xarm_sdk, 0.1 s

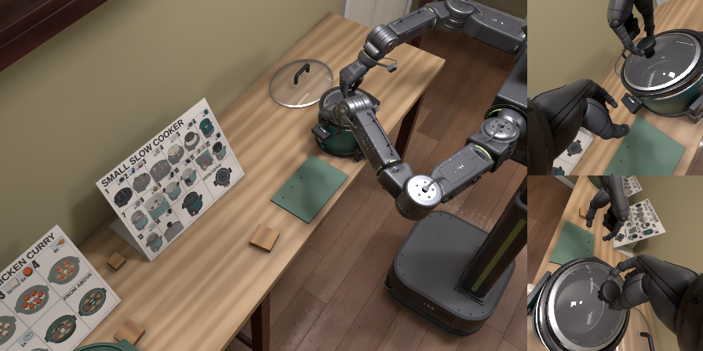R 529 186 210, 0 -1 -100, 49 87 0, 14, tips 0 20 105, 25 56 105, 5 37 58, -9 35 52, -18 34 46. L 503 331 199, 0 -1 -100, -91 42 0, 22, tips 13 -15 105, 13 -63 105, 5 -36 62, -8 -34 55, -18 -33 50. Base. Camera 31 1332 1399, 36 -49 -80, -81 -59 0
right.set_servo_cartesian([528.6, 186.5, 210.2, -179.8, 0.4, 150.7])
right.set_gripper_position(145)
right.move_thumb(-0.3, 20.2, 105.2)
right.move_index(25.3, 55.7, 105.3)
right.move_middle(5.3, 37.4, 58.2)
right.move_ring(-8.8, 35.4, 51.9)
right.move_little(-18.2, 34.3, 46.5)
left.set_servo_cartesian([502.9, 330.9, 199.4, -179.9, -0.4, -114.8])
left.set_gripper_position(232)
left.move_thumb(12.8, -15.1, 104.5)
left.move_index(12.6, -62.9, 105.4)
left.move_middle(5.4, -36.5, 62.4)
left.move_ring(-8.4, -34.3, 55.2)
left.move_little(-18.2, -33.0, 50.3)
base.move(0.0, 0.0, 0.0)

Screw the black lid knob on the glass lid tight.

right.set_servo_cartesian([528.2, 186.4, 209.8, -179.7, 0.5, 150.7])
right.set_gripper_position(19)
right.move_thumb(14.3, 34.2, 101.7)
right.move_index(17.4, 43.1, 100.3)
right.move_middle(5.2, 37.4, 57.4)
right.move_ring(-8.8, 35.4, 52.0)
right.move_little(-17.5, 34.3, 45.9)
left.set_servo_cartesian([502.8, 330.9, 199.5, -179.9, -0.4, -114.8])
left.move_thumb(12.1, -15.0, 104.5)
left.move_index(12.6, -63.2, 105.4)
left.move_middle(5.4, -36.5, 62.6)
left.move_little(-18.0, -33.0, 50.4)
base.move(0.0, -0.1, 0.0)
